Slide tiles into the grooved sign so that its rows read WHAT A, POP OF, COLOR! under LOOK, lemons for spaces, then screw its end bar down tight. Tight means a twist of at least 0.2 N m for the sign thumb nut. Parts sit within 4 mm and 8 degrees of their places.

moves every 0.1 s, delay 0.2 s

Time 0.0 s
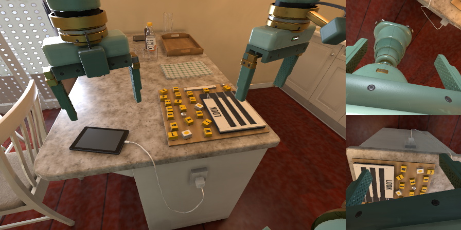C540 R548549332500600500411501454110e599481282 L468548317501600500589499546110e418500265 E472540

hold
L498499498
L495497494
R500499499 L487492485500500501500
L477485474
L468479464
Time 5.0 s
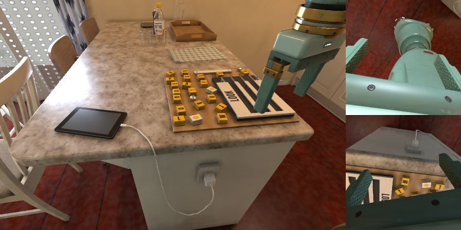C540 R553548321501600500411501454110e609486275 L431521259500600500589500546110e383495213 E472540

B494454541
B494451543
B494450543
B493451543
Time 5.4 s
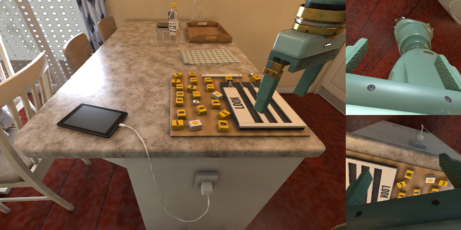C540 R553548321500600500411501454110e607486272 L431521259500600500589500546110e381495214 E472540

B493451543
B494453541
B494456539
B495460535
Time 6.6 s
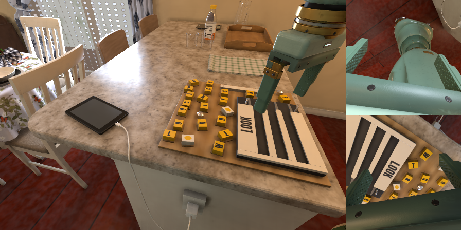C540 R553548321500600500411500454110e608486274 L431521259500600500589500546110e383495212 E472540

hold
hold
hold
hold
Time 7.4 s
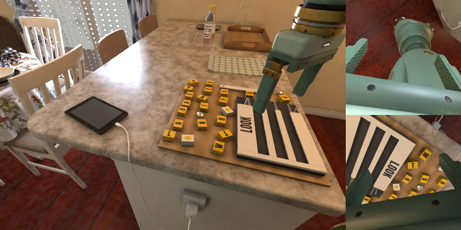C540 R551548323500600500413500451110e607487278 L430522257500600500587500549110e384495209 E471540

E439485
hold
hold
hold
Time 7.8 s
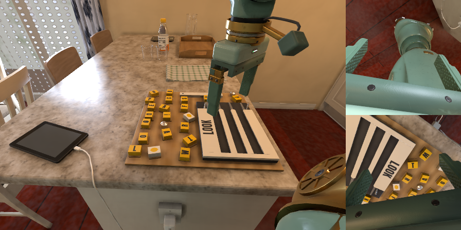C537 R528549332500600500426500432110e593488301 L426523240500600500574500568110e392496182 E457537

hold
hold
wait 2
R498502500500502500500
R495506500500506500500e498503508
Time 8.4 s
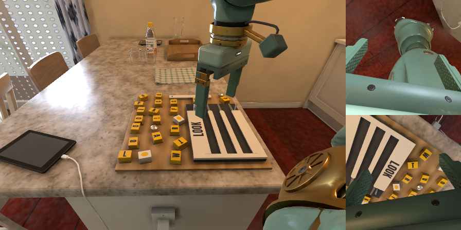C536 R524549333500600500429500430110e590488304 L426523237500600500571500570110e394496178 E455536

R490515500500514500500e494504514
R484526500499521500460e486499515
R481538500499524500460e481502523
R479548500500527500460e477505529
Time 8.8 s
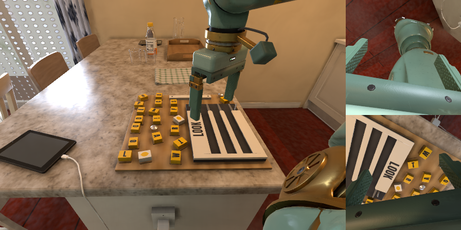C536 R520554333500600500419500441109e586488309 L426523237500600500571500570110e394496178 E455536

R479552500501527501464e469502527
R479552499501527501500e465504528
R479543499500526501500e467508526
R481532500500523501500e473509521
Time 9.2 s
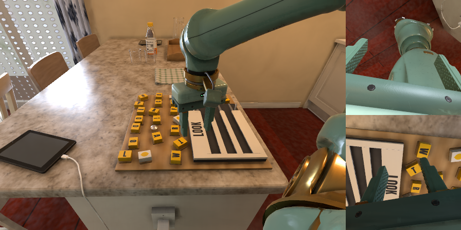C536 R511576333501600500403501477033e573489322 L426523237500600500571500570110e394496178 E455536

R487519500501517501500e483508514
R493508500501510501500e494505508
R497502500
hold
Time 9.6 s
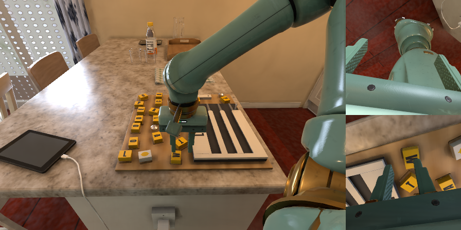C536 R505588333501600500400501507034e564492328 L426523237500600500571500570110e394496178 E455536

hold
hold
hold
hold
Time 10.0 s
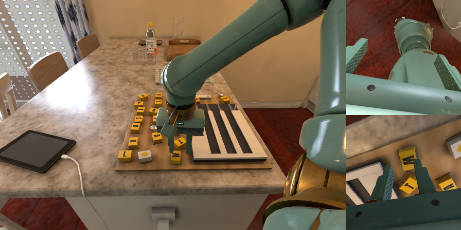C536 R504588333500600500400500509034e564493329 L426523237500600500571500570110e394496178 E455536

R501499499
hold
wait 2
R500501500
R498502499
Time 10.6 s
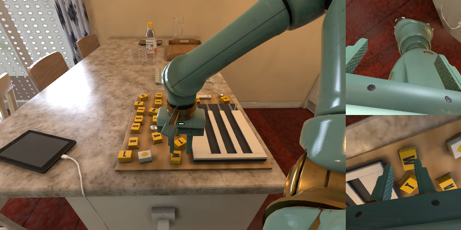C536 R504588333500600500400500508034e564492329 L426523237500600500571500570110e394496178 E455536

R496505499500499500500
R495508498
R495510498500499501500e494507507
R497509499e498510508
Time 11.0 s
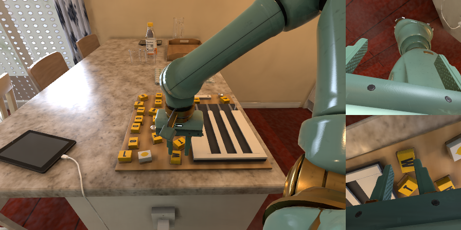C536 R503590332500600500400500508034e561493330 L426523237500600500571500570110e394496178 E455536

R500506500e502509506
R500503500500500500500e502508505
hold
R500500500500500500467
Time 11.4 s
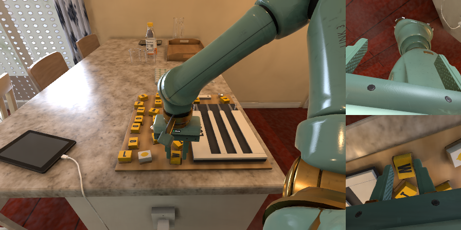C536 R502594332500600500400500507034e561497333 L426523237500600500571500570110e394496178 E455536

hold
hold
hold
R500499500
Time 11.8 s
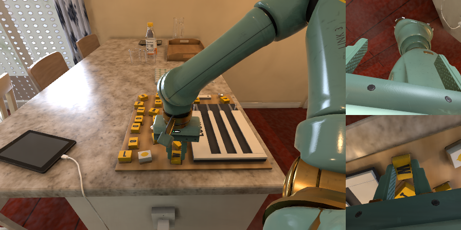C536 R502594332500600500400500507026e561497333 L426523237500600500571500570110e394496178 E455536

R501494500
R502488502
R505478510
R509469521500499500500
R515474535500498500500
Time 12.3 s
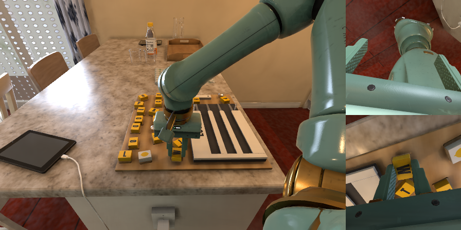C536 R502590333500600500400500507026e563496332 L426523237500600500571500570110e394496178 E455536

R520484548500498499500e523515500
R523493555500498499500
R523498557501498500500
R524500558501498500500
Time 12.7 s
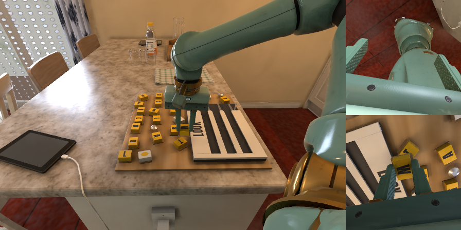C536 R511580353499600499400499504026e575501330 L426523237500600500571500570110e394496178 E455536

R525500558501498499500
R524500558501498499500
R523500557501498500500
R522501552501498500500
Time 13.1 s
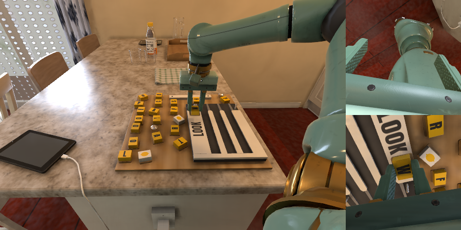C536 R520580375500600499400500502026e577506333 L426523237500600500571500570110e394496178 E455536

R519502544502498500500
R512506528
R506509514
R502509506
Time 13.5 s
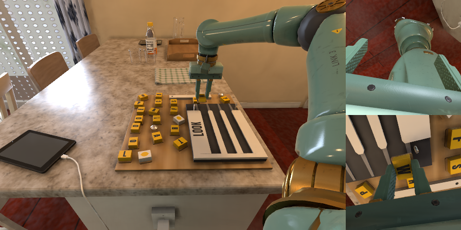C536 R529581396499600499400499499026e570512338 L426523237500600500571500570110e394496178 E455536

R501506502
hold
hold
hold
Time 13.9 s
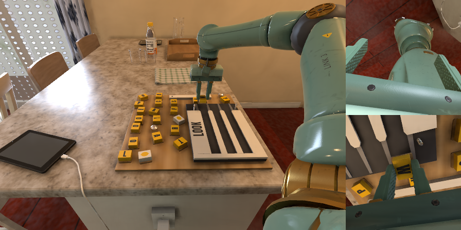C536 R530584398500600500400500499026e569513339 L426523237500600500571500570110e394496178 E455536

R500502500498500500500
R501505501497500500500
R502510502496500499500
R502513502495500499500
R501510501
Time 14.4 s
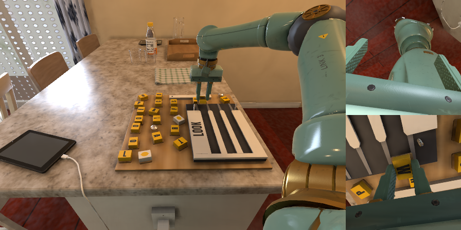C536 R530586398500600497400500499026e567515341 L426523237500600500571500570110e394496178 E455536

R501506500
R501503497502500501500
R501502494504500500500
R501503489504500500500
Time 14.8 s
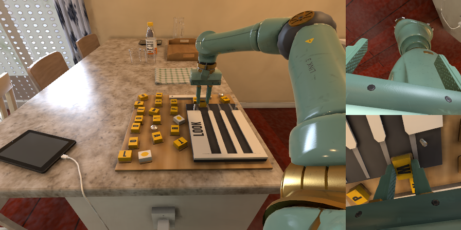C536 R531590399500600494400500499026e566516341 L426523237500600500571500570110e394496178 E455536

R501503485503500500500
R501503479501500500500e520503493
R501503477
R501502477
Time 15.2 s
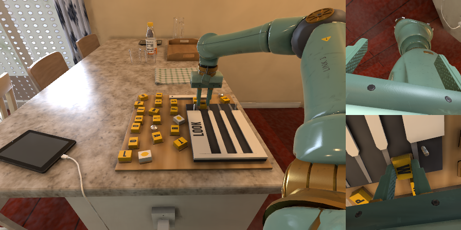C536 R531590394500600500400500499026e574515338 L426523237500600500571500570110e394496178 E455536

R501501479
R501501485
R501500491
R501500495
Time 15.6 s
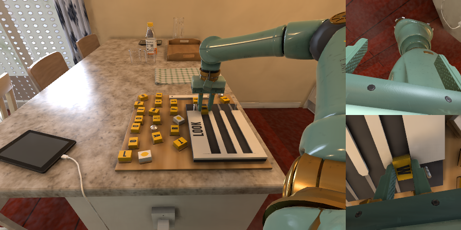C536 R531590386500600500400500499026e579516336 L426523237500600500571500570110e394496178 E455536

hold
R501500499500500500500
hold
hold
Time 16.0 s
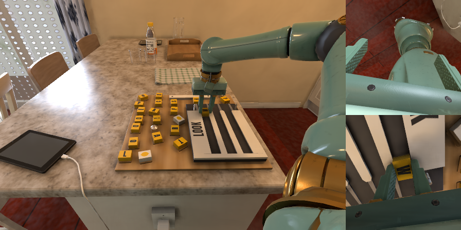C536 R531590384500600500400500499026e581516335 L426523237500600500571500570110e394496178 E455536

R501500500500500500515
R501500500500500500508
R500500500
hold
R500498500
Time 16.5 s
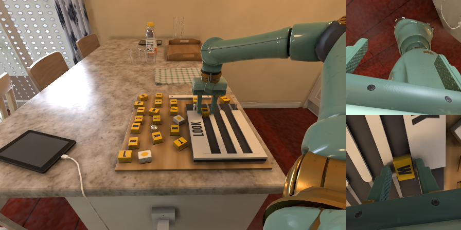C536 R531591384500600500400500499034e581516335 L426523237500600500571500570110e394496178 E455536

R500493500
R500488500
R500483502
R499482508
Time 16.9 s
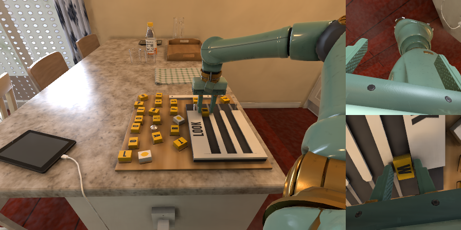C536 R531589384500600500400500499034e581515334 L426523237500600500571500570110e394496178 E455536

R495489526
R491498544
R488506553500501500500
R487510551
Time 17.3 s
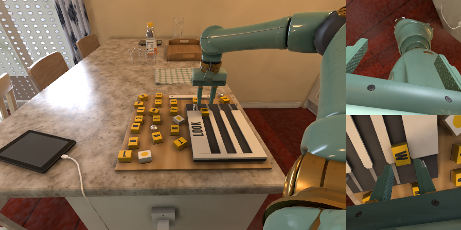C536 R529583392500600500400500499034e571513339 L426523237500600500571500570110e393496178 E455536

R491510534e464521516
R496507515e486515508
R501503505e498506502
Re501503501
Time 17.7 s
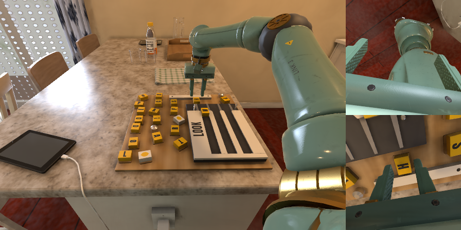C536 R525587409500600499400500499034e555520345 L426523237500600500571500570110e394496178 E455536

hold
hold
R501502499
R503505499
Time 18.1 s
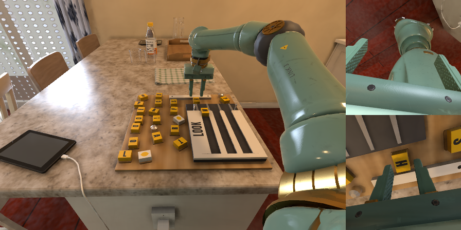C536 R525588410500600500400500499034e555520345 L426523237500600500571500570110e394496178 E455536

R503510500
R503514500
R502512500
R501506500
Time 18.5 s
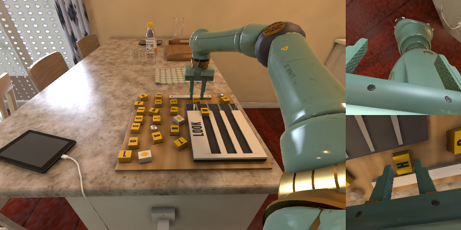C536 R526590410500600500400500500034e556521345 L426523237500600500571500570110e394496178 E455536

R500502499
R500500499500500500466
R500500500
hold
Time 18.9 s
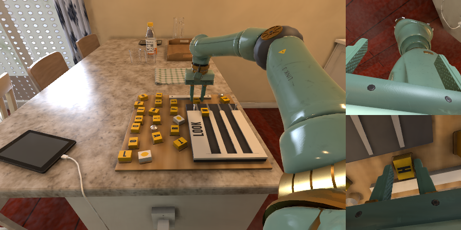C536 R526594410500600500400500499034e556523346 L426523237500600500571500570110e394496178 E455536

hold
R500499500
R500494499500499500500
R500488499500496500500
R501477498500488500500
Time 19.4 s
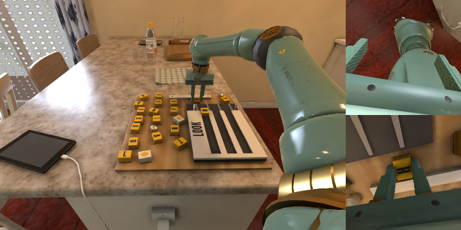C536 R526593410500600500400500499026e556522346 L426523237500600500571500570110e394496178 E455536

R502468497500479500500
R502474495500468500500
R502484493500458500500
R503493493500452500500
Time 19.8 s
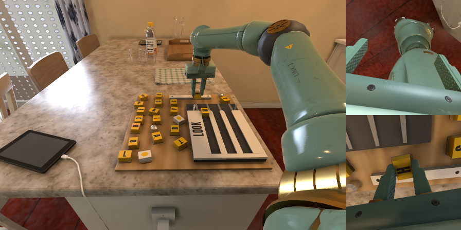C536 R526585410500600500402500482026e557519345 L426523237500600500571500570110e394496178 E455536

R503497493501448501500
R503499492501447501500
R504500492501447500500
R503500493501447500500
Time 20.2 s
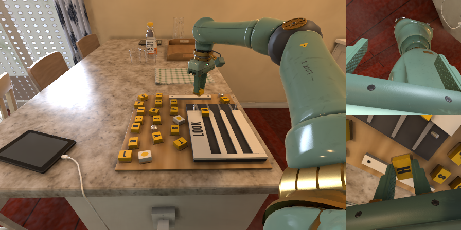C536 R527580406500600500446500416026e564520343 L426523237500600500571500570110e394496178 E455536

R503500493500447500500
R503500492500447500500
R503499492501447500500
R503499492501447500500
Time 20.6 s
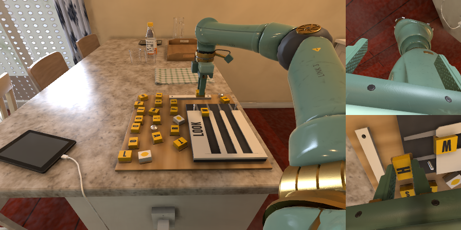C536 R529581404500600500514500401026e568522343 L426523237500600500571500570110e394496178 E455536

R503499493500448500500e510511498
R503501493500450501500e509511499
R503504494500454501500
R502509495501464500500
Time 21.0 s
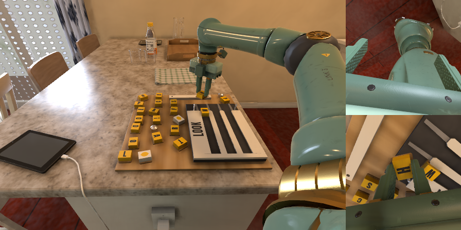C536 R530581400500600500587500450026e573527342 L426523237500600500571500570110e394496178 E455536

R501513496501474500500
R501512498500485500500
R501508499500493501500
R501503499500497500500
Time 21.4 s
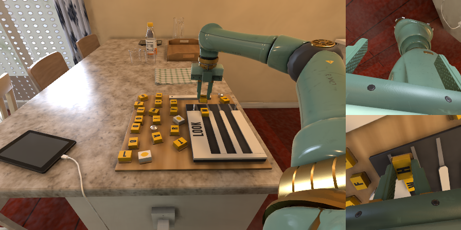C536 R531585398500600500600500497026e575530341 L426523237500600500571500570110e394497178 E455536

R500500499500499500500
hold
hold
R500501501499500500500
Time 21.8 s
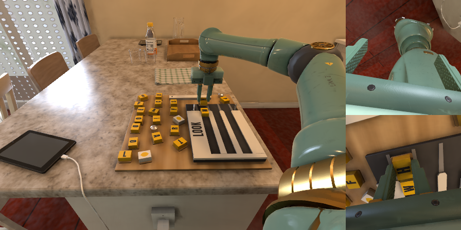C536 R531587398500600500600500501026e576530341 L426523237500600500571500570110e394497178 E455536

R499503502497500500500
R499506503496501500500
R499509503496501500500
R499508501497500500500
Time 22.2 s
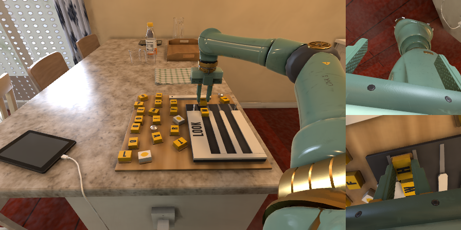C536 R530588399500600497600500501026e573530342 L426523237500600500571500570110e394497178 E455536

R500505500
R501502498502500500500e504497498 Le500500499
R501503495504500500500e511498495
R501503489504500500500e516501493
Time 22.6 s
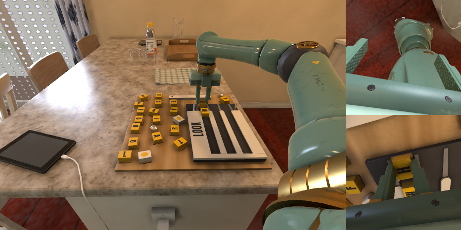C536 R530590399500600493600500501026e571530343 L426523237500600500571500570110e394497178 E455536

R501503483503500501500
R501503479
R501502477500500500500
R501502478
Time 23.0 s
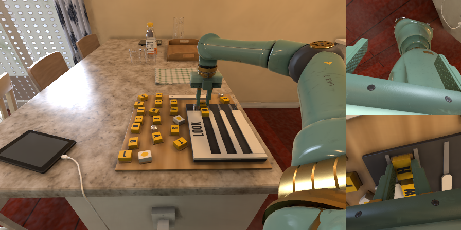C536 R530591396500600500600500501026e577530340 L426523237500600500571500570110e394496178 E455536

R501501480
R501500485
R501500491
R500500496
